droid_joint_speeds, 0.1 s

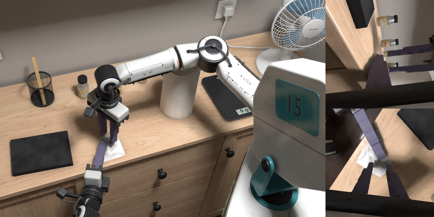R joints 103 27 -110 73 -74 81 -32, 561 -182 887, 0 1 -100, 96 -28 0, 34. L joints 62 18 -94 69 23 21 -48, 568 -150 855, 32 -94 -8, 3 -8 100, 0. Torso joints 306. Camera 176 516 1962, 19 -62 -76, -92 -39 9

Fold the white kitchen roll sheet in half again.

[0.02, 0.02, -0.05, 0.11, 0.00, -0.08, 0.97, 0.73, 0.00, 0.00, 0.00, 0.00, 0.00, 0.00, 0.00, 1.00, 0.000]
